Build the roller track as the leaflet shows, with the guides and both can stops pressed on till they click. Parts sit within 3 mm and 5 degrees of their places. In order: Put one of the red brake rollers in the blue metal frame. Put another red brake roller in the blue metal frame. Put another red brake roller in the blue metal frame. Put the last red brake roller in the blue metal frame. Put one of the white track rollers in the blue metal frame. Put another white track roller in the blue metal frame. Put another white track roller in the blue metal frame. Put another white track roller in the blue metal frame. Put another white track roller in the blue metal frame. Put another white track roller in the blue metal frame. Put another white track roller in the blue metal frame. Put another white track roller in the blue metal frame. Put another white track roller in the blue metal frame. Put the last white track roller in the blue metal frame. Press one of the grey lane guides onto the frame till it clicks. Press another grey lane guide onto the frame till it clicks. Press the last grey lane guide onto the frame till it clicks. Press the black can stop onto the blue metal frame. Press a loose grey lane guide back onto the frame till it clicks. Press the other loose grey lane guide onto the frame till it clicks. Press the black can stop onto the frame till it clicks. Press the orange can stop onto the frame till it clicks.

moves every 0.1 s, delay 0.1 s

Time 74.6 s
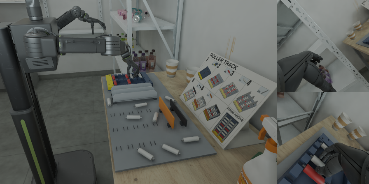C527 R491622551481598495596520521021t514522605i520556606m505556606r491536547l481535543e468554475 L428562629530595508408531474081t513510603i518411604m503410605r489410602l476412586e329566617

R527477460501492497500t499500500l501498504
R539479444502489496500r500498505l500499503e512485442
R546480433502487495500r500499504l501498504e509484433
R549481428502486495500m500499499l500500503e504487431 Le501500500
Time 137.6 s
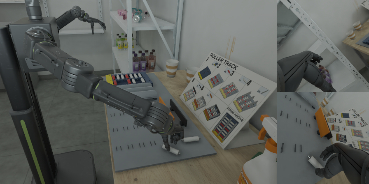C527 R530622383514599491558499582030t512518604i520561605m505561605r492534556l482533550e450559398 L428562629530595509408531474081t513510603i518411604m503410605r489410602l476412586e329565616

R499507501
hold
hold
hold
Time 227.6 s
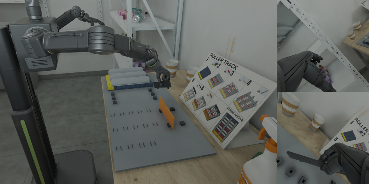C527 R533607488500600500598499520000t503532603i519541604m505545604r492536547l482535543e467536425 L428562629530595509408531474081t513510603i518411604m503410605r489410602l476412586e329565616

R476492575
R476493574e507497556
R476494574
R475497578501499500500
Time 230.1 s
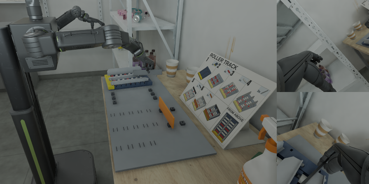C527 R518613542500600500598500521000t498541599i517532600m507547605r492536547l482535542e470542470 L428562629530595509408531474081t513510603i518411604m503410605r489410602l476412586e329565616

R499493497
R499486496
R500477494
R501470492
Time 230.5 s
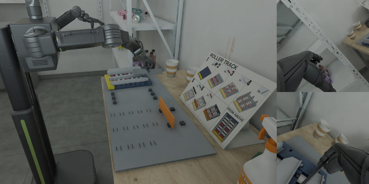C527 R518609542500600500598500520000t498541599i517532600m507547605r492536547l482535542e470540469 L428562629530595508408531474081t513510603i518411604m503410605r489410602l476412586e329565616

R504463484e501478483
R507461474500501501500e501475476
R511466462501505501500
R514475451502510501500
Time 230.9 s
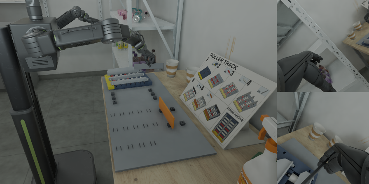C527 R520599537500600501598500520000t498541599i517532600m507547605r492536547l482535542e470535464 L428562629530595508408531474081t513510603i518411604m503410605r489410602l476412586e329565616

R516486444504516500500
R517494440505520500500e501495460
R517499439505522500500e499496462
R516500439505523500500e497497462
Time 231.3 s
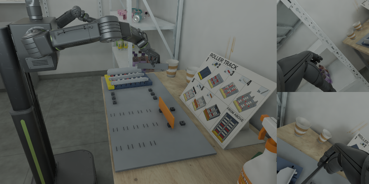C527 R526595517500600506600500500000t498541599i517532600m507547605r492536547l482535542e471530448 L428562629530595508408531474081t513510603i518411604m503410605r489410602l476412586e329565616

R516501439505523499500e497501464
R516500438505523499500e495500464
R516501438505523498500
R516501439505523498500
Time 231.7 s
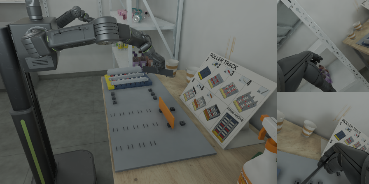C527 R530595500503599511597500477000t498541599i517532600m507547605r492536547l482535542e470530438 L428562629530595508408531474081t513510603i518411604m503410605r489410602l476412586e329565616

R516501440505523498500
R516501440504523498500e493504473
R516501440504523497500e493503476
R516501440504523496500e493503478
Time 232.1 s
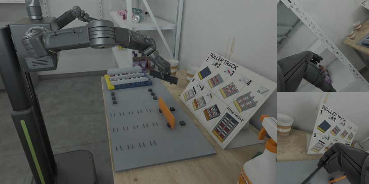C527 R536595481509598515588499453000t498541598i517532600m507547605r492536547l482535542e467531428 L428562629530595508408531474081t513510603i518411604m503410605r489410602l476412586e329565616

R517501440504523496500e493505479
R517501440504523496500e493505481
R517501440503523496500
R516502441503522496500
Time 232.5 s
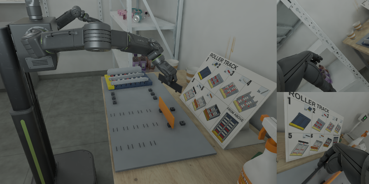C527 R542596462517597516573499432000t498541598i517532600m507546605r492536547l482535542e465532420 L428562629530595509408531474081t513510603i518411604m503410605r489410602l476412586e329565616

R515507442502518496500
R514515446501513497500
R511528456
R508538468e501517499
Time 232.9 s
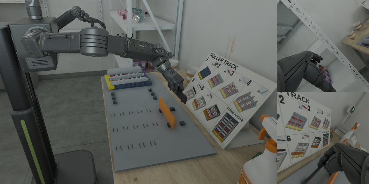C527 R548600442523596515558498419000t498541598i517531600m507546605r492536547l482535542e463537415 L428562629530595509408531474081t513510603i518411604m503410605r489410602l476412586e329565616

R504542481
R501539491
R499531497
R499523499
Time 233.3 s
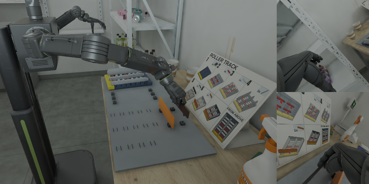C527 R549612438524596514558498418000t497542598i517531600m507546605r492536547l482535542e463541415 L428562629530595509408531474081t513510603i518411604m503410605r489410602l476412586e329565616

R498514499
hold
hold
hold
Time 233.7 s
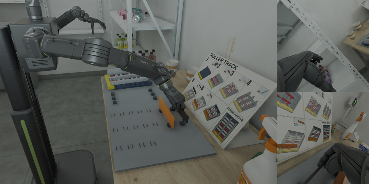C527 R549617438524596514558498418000t497542598i517531600m507546605r492536547l482535542e464544416 L428562629530595509408531474081t513510603i518411604m503410605r489410602l476412586e329565616

hold
hold
hold
R499499501
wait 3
R499499500
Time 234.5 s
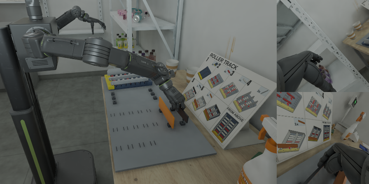C527 R549617438524596514558498418000t497542598i517531600m507546605r492536547l482535542e464545416 L428562629530595509408531474081t513510603i518411604m503410605r489410602l476412586e329565616

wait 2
R499501500501501499500
R499502500502503499500
R499503501502503498500
R500503501
R499503500501502499500
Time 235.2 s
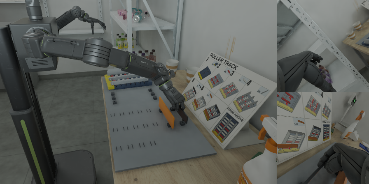C527 R549617438525596515556498417000t497542598i517531600m507546605r492536547l482535542e464545417 L428562629530595509408531474081t513510603i518411604m503410605r489410602l476412586e329565616

R499502500
hold
hold
R499500499
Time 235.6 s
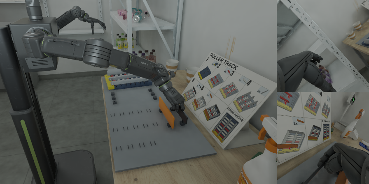C527 R549619439526595515554499416000t497542598i517531600m507546605r492536547l482535542e464546417 L428562629530595509408531474081t513510603i518411604m503410605r489410602l476412586e329565616

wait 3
R499500499
R499502499499500499500
R499503499
R499504499
R499504500
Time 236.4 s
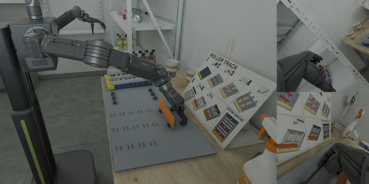C527 R549619438527595515555498416000t497542598i517531600m507546605r492536547l482535542e465546417 L428562629530595509408531474081t513510603i518411604m503410605r489410602l476412586e329565616

R499504500
R499504500
R499504499
R499503499
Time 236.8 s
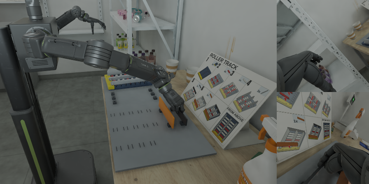C527 R549621439527595515554497416000t497542598i517531600m507546605r492536547l482535542e465547418 L428562629530595509408531474081t513510603i518411604m503410605r489410602l476412586e329565616

hold
hold
hold
R498499499499492502500t518525487
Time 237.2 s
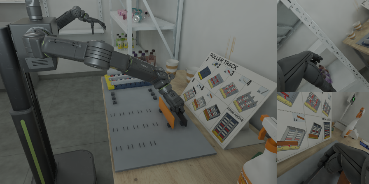C527 R549622439527595515554497416000t497542598i517531600m507546605r492536547l482535542e465548418 L428562629530595509408531474081t513510603i518411604m503410605r489410602l476412586e329565616

R498499499498485503500t516517493i500500499m497485492r500499501l500500501
R498499498497479504500t513502502i502511504m498495497r500499503l500499503
R498499498496477504500t512489505i502513504m499503499r500498507l501498506
R498499498496477504500t515486505i503517504m499503499l500499504
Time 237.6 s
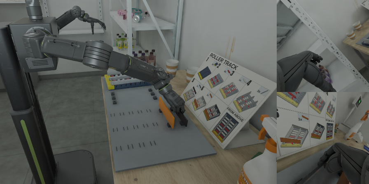C527 R549622439523596516564498424000t498541599i517535601m507548606r492535548l482535544e464547416 L428562629530595509408531474081t513510603i518411604m503410605r489410602l476412586e329565616

R498499498496477504500t514486505m499502499
R499499498496477504500t515491503i501506501r500500502l500500501
R499499498495476504500t513495501m498499499l501499502
R499499499495476503500t510498500
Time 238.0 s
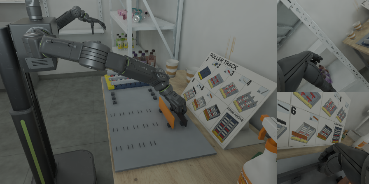C527 R548622438512598516584498446015t513524605i520551605m506552606r492534555l482533548e462547412 L428562629530595509408531474081t513510603i518411604m503410605r489410602l476412586e329565616

R499499500495476502500t506501500l500500501
R499498499495477502500t497507498i500498499m500498499
R499498499495477502500t494514496i499495498m500495498r500500498l500500499
R499498499494477502500t495519494i499493498m500492497l500500498
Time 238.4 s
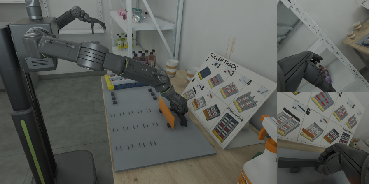C527 R548622438505599512595498470012t516526604i520550605m505551605r492534555l482533550e461547411 L428562629530595509408531474081t513510603i518411604m503410605r489410602l476412586e329565616

R499499500494477501500t499518494i499493498m500490496r500500497l501500498
R499499499494477500500t501513495i499495498m500490495l501500498
R499499499494477500500t501509497m500492497r500500498l501500498
R499499499494476500500t500505498i499498499m500495498r500500498l500500498
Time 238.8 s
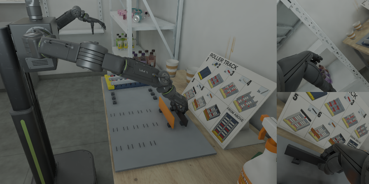C527 R548622438502600507600499493002t514533603i519546604m505550605r492534552l483533547e460547410 L428562629530595509408531474081t513510603i518411604m503410605r489410602l476412586e329565616

R498499499495478500500t499503499i500499500m500497499r500500498l500500498
R498499499496484500500t499501500i500500501m500499500r499500498l500500498
Rt498500500m500501500r499501498l500501499
R499499499t499500500m499500500r500501499
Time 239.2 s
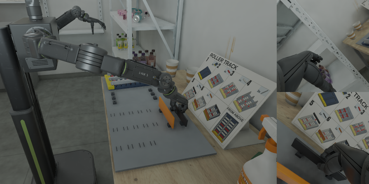C527 R548621437500600501599499517004t514532603i519547604m505548605r492533550l482533545e460548409 L428562629530595509408531474081t513510603i518411604m503410605r489410602l476412586e329565616

Rr500501501l500501501
Rt500499500i500500499r500501502l500500502
Rr500500503l500499502
Rm501500500l500499502
